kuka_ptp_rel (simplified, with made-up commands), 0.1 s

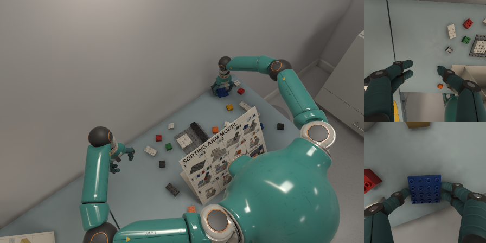R joints 99 52 -109 55 -64 63 131, 611 -322 814, 1 0 -100, 40 92 0, 63, tips 0 -40 143, 12 40 144, -12 39 144. L joints 102 89 -71 99 -74 97 -56, 462 366 1064, 0 0 -100, -1 -100 0, 49, tips 0 34 145, 12 -32 146, -12 -32 146. Torso joints 454. Base. Camera 4 304 1932, 46 -24 -86, -59 -80 -9

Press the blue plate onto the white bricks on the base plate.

R: PTP_REL {A1 -0.06, A2 0.20, A3 -0.06, A4 0.33, A5 -0.08, A6 -0.21, A7 0.09}
R: GRIP(48.1)
L: GRIP(49.6)
